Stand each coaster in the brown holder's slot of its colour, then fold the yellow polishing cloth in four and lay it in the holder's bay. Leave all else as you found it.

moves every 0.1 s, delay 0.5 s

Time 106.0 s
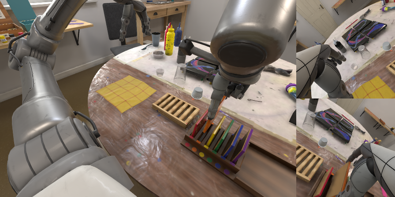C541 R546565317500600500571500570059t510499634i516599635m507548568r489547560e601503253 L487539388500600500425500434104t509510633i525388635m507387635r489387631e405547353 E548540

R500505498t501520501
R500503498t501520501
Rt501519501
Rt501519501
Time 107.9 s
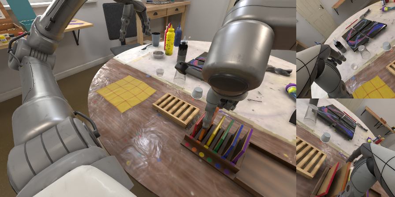C541 R548575316500600500571500570059t510499634i516599635m507548568r489547560e604509255 L490540386500600500425500434104t509510633i525388635m507387635r489387631e408548351 E548540

R500504498t500520501
R500505498t500519501
R500504498t500519501
R500504499t500520501
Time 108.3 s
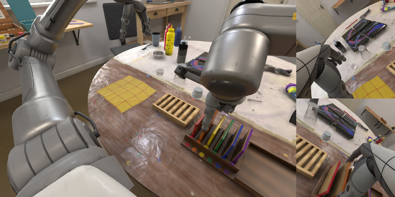C541 R548577316500600500571500570059t510499634i516599635m507548568r489547560e604510256 L490540386500600500425500434104t509510633i525388635m507387635r489387631e408548351 E548540

R500503499t500520501
R500502498t500520501
R500501498t500519501
R500501498t500519501
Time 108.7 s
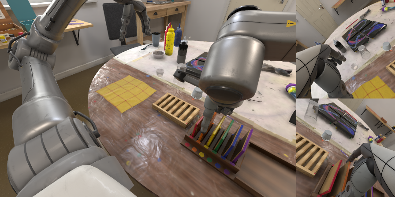C541 R548580316500600500571500570059t510499634i516599635m507548568r489547560e605511256 L490540386500600500425500434104t509510633i525388635m507387635r489387631e408548351 E548540

R499502499t500520501
R499502499t500520501
R500501499t500520501
R500501499t500519501
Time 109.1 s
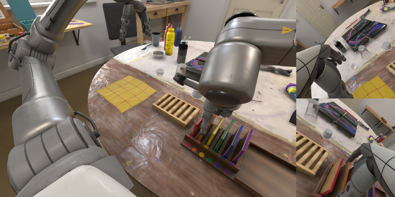C541 R548581316500600500571500570059t510499634i516599635m507548568r489547560e605512257 L490540386500600500425500434104t509510633i525388635m507387635r489387631e408548351 E548540

R500499499t500519501
Rt500519501
Rt500519501
Rt500519501
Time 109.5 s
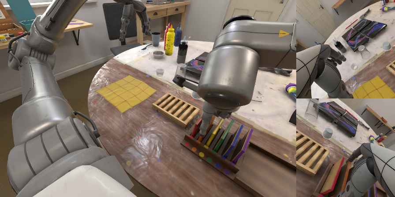C541 R548582316500600500571500570059t510499634i516599635m507548568r489547560e605513257 L490540386500600500425500434104t509510633i525388635m507387635r489387631e408548351 E548540

Rt500519501
Rt500519501
Rt500513501i501488501
Rt500503500i500497500
Rt500499500i500501500
hold
Rt500499500
Ri500501500
Rt500497500i500504500
Rt499493499i500510499m500499504r500498504
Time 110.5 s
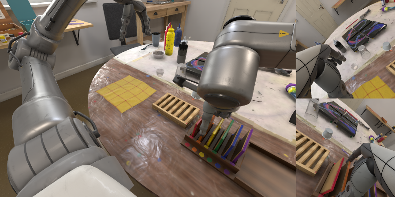C541 R548582316500600500571500570061t510498634i516600635m507548568r489547560e605513257 L490540386500600500425500434104t509510633i525388635m507387635r489387631e408548351 E548540

Ri500510499m500498508r500497507
Rm500498508r500497507
Ri500501500m500500507r500499506
Rr500500504
Rm500501503r500500503
hold
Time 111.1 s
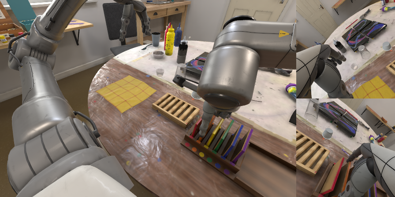C541 R548582316500600500571500570069t509493633i516607635m507548569r489546561e605513257 L490540386500600500425500434104t509510633i525388635m507387635r489387631e408548351 E548540

hold
hold
R501496499
R501492499
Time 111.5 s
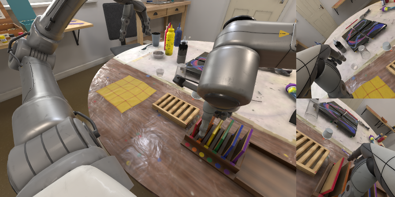C541 R548582316500600500571500570074t509490633i516613634m507547579r489544569e605513257 L490540386500600500425500434104t509510633i525388635m507387635r489387631e408548351 E548540

R500485499
R500480498
R502477498
R505478499
R508479500
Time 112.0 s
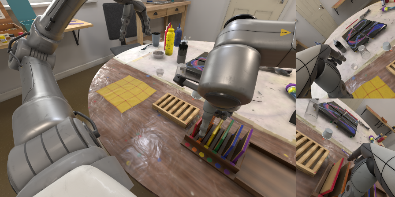C541 R549582316500600500571500570074t509490633i516612634m507547580r489544571e605513257 L490540386500600500425500434104t509510633i525388635m507387635r489387631e408548351 E548540

R512481501
R514483501
R515485501
R513489500
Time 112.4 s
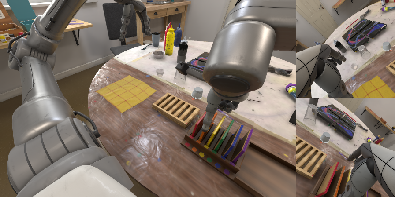C541 R546573317500600500571500570074t509490633i516612634m507547580r489544571e602508256 L487539388500600500425500434104t509510633i525388635m507387635r489387631e405547353 E548540

R509493500
hold
hold
R500499498
